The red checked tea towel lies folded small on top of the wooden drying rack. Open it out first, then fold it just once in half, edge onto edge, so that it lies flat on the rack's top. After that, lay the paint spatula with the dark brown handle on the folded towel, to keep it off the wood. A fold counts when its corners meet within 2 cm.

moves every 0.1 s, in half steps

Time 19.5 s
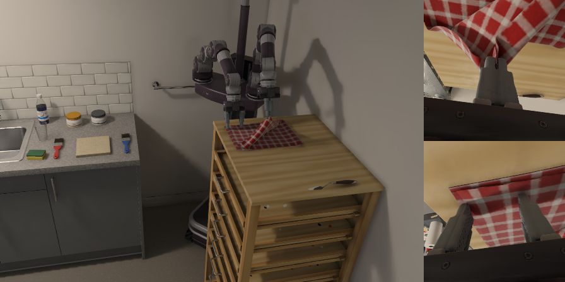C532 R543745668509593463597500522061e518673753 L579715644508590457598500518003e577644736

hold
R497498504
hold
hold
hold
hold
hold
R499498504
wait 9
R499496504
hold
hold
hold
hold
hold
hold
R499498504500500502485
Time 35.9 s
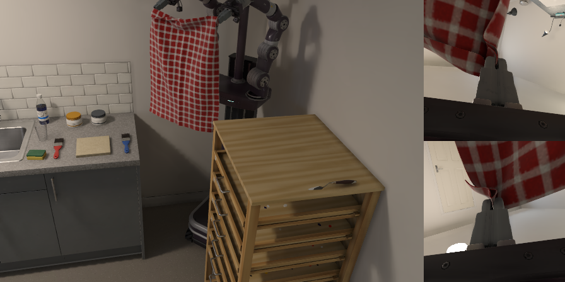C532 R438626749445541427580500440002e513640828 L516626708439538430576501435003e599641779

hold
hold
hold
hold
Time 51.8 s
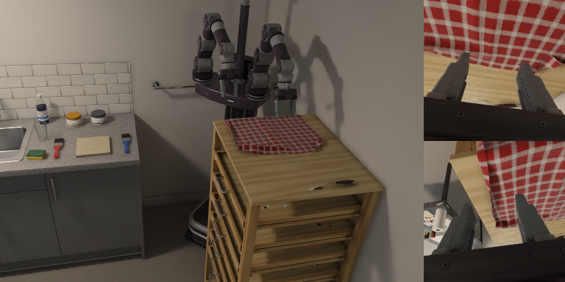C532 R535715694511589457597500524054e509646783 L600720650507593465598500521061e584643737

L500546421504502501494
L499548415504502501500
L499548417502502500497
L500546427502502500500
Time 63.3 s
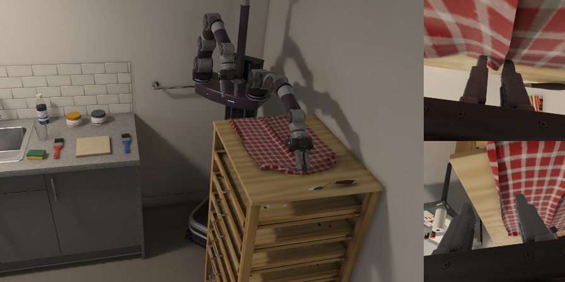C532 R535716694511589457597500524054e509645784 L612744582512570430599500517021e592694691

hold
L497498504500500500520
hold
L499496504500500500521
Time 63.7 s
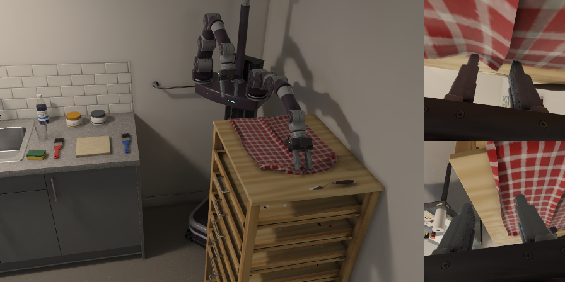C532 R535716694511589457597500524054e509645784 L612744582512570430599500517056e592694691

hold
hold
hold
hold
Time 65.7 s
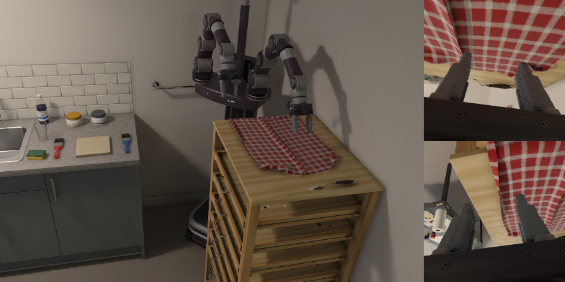C532 R535716694511590457597500524054e509646783 L618727634512584447597501525059e592652723

R499498504500500500500 L517482603512494502500
L517482603512496502500
L516482605512496504497
L515484603512496504500
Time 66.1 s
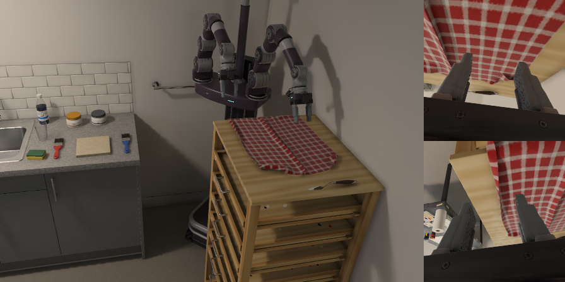C532 R535716694511590457597500524054e509646783 L621724653512587453596501527056e590644738

R499498504 L514484605514494502500
L516482605514494502500
L517482603512496502500
L517482603512496502500
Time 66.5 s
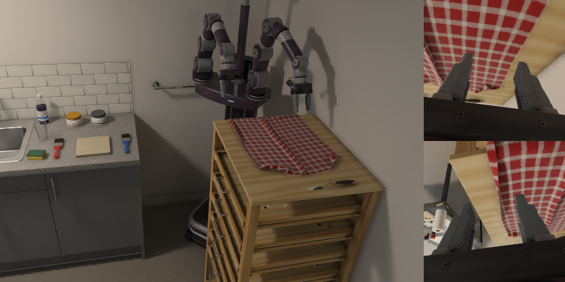C532 R535716694511590457597500524054e509646783 L624721674512591460595501531056e587640753

L515482601512496504500
L514484593512496504500
L512486580510496501500
L508492549
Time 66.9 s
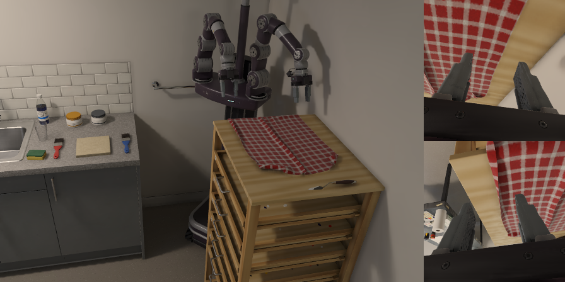C532 R535716694511590457597500524054e509646783 L627718695511594466594501534056e581638764

L502496518504498499500
L499498504
L500498502502500500500
hold
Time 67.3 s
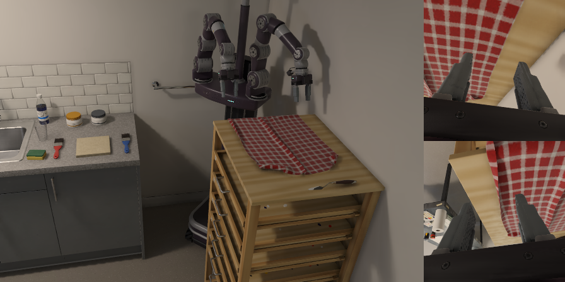C532 R536716694511590457597500524054e509646783 L627718696511594468594500534056e581638765

hold
R510510483 L499508496
R526524459 L500520486500502500500
R538538439498500500500 L503532476502504500500
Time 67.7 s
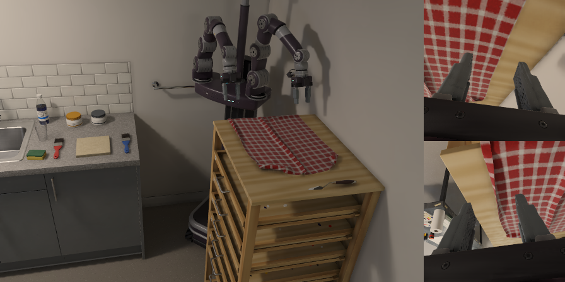C532 R539719689511590457597500524054e511649778 L628720694511594468594500533056e582638763

R544544427 L504538470502506500500
R546544423496502499500 L502538470500506500500
R546544425 L499536474500506500500
R544542429496502497500 L499534478500506500500
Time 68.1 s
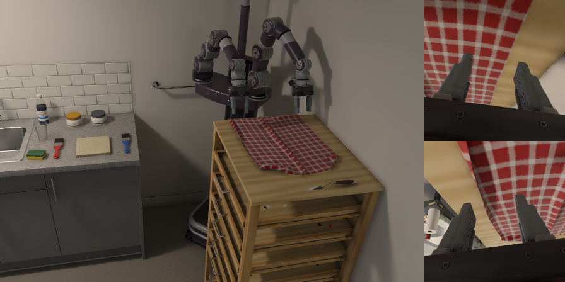C532 R550729672510589456597500523054e519662763 L629729687509595469596500529056e588640755

R541542435 L501532480
R531542448 L500534482498504500500
R519544462496500499500 L502534486500504500500
R509542479 L501534490
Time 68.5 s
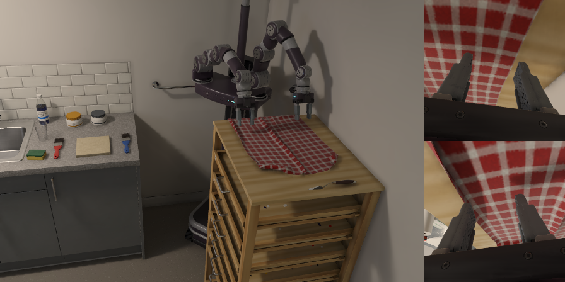C532 R556739661510589455597500523054e524678752 L629737682508595469597500526056e592642748

R499540492 L501532494
R486528496 L500524500
R478512497 L499514504
R474504499 L497510504
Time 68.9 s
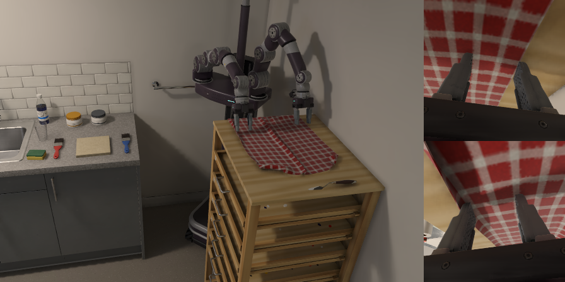C532 R553744659511589455597500523054e523681750 L629743681508595469597500526056e594644744

R472500498498500500500 L497508504
R472498498 L500506502
R474498499 L500506502
R484498500 L499502504
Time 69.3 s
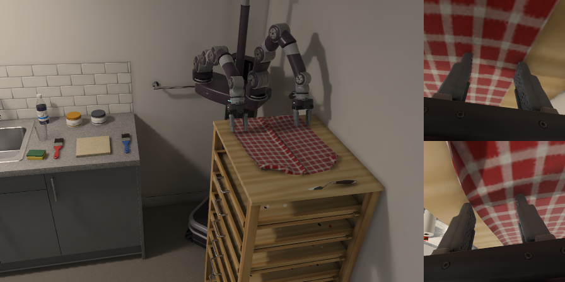C532 R548744658511588454597500523054e521679749 L629744681508595469597500526056e595644743

hold
hold
L499498504
hold
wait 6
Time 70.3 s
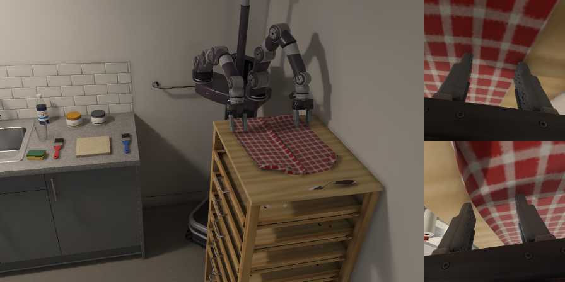C532 R547744658511588454597500523054e520679749 L629745681508595469597500526056e595644743

R501488504
R505480505
R509486505
R513500508
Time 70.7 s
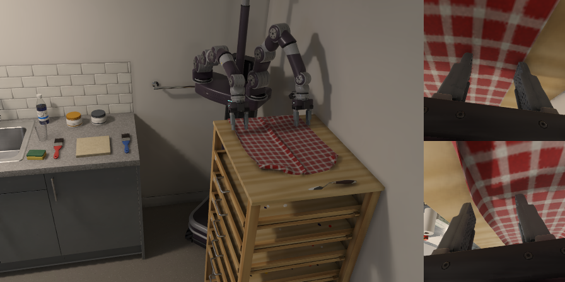C532 R549742658511588454597500523054e521679750 L629745681508595469597500526056e595644743

R509512505
R503516504
hold
hold
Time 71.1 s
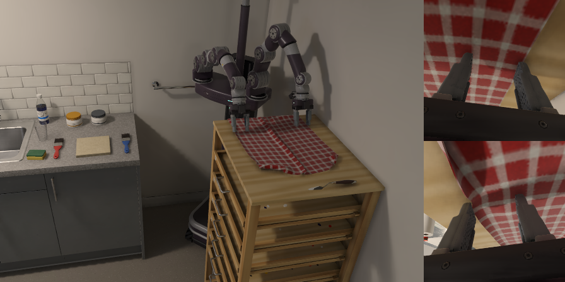C532 R550745658510588454597500523054e522680749 L629745681508595469597500526056e595644743

R497498504
hold
hold
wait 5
R499500504
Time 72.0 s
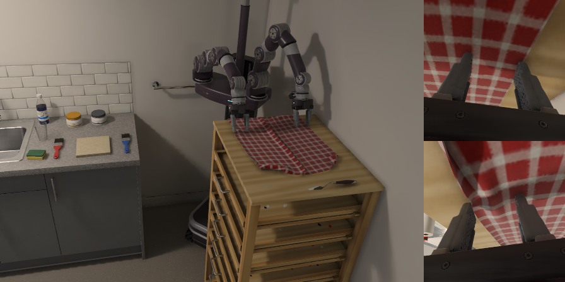C532 R550745658511588454597500523054e521680749 L629745681508595469597500526056e595644743

hold
R500502502
R500502502
R500502502
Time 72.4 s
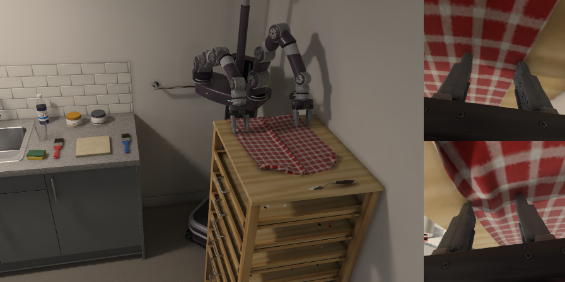C532 R550746658511588454597500523054e522681749 L629745681508595469597500526056e595644743

R500502502500500500460
R500502502500500500490
R498502502500500500490
R498504502500500500490
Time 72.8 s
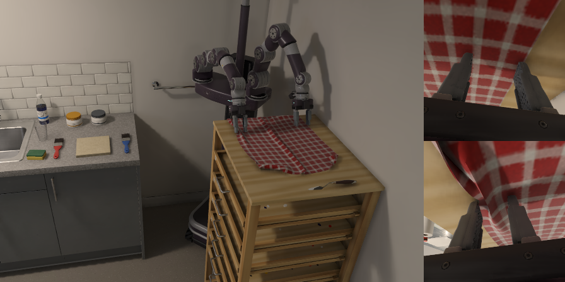C532 R550746658511588454597500523032e522681749 L629744681508595469597500526056e595644743

R498504502500500500490
R497502504500500500490
R497504504500500500490
R498504502500500502490
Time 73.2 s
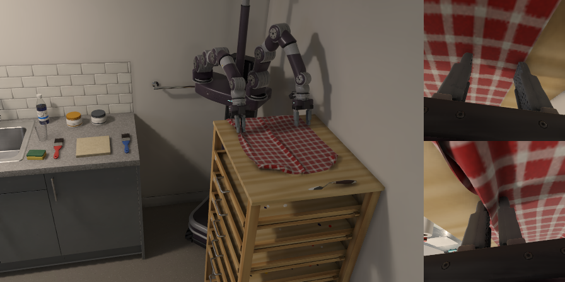C532 R550746658511588454597499523016e521681749 L629745681508595469597500526056e595644743

R498504502500500502492
R497504504500500500493
hold
hold
R497504504
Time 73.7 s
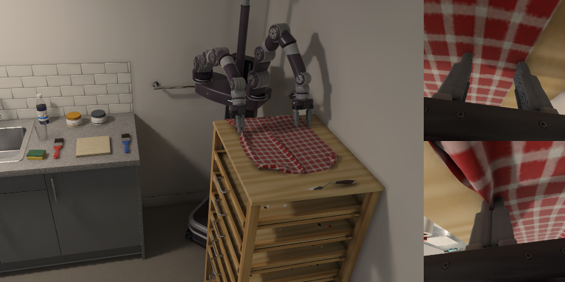C532 R550746658511588454597500523004e522681749 L629744681508595469597500526056e595644743

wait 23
R498506502
R498504502
R497504504
hold
hold
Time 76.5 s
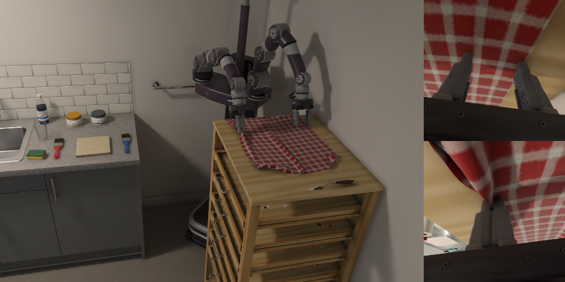C532 R550746658511588454597500523004e522681749 L629744681508595469597500526056e595644743

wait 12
L500500502
hold
L498502502
L498502500
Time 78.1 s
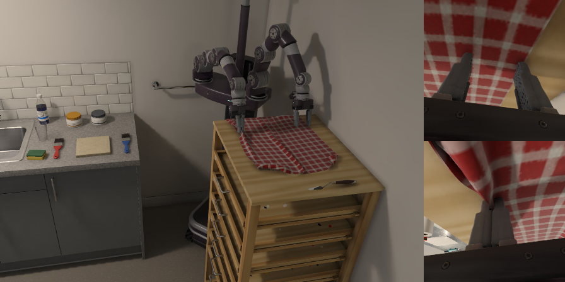C532 R550746658511588454597500523004e522681749 L629745681508595469597500526056e595645743

hold
L500500502500500500460
L498500502500500500460
L498498502498500500460
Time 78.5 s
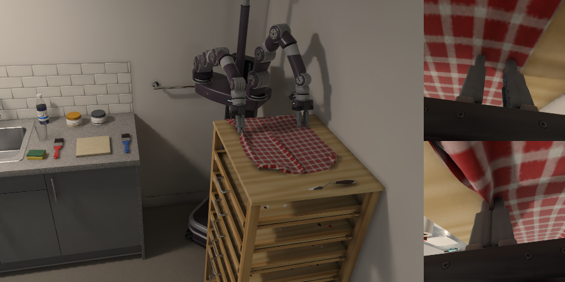C532 R550746658511588454597500523004e522681749 L629746681508595469597500526016e595645742

hold
hold
R498506502
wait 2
L500500502500500500540
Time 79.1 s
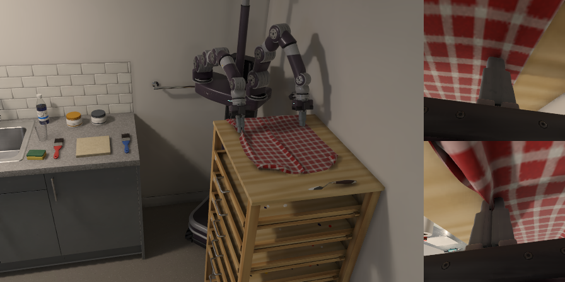C532 R550746658511588454597500523004e522681749 L629745681508594468597500526000e595645743

L500500502500500500540
L498498502500500500540
L498498502500500500517
hold
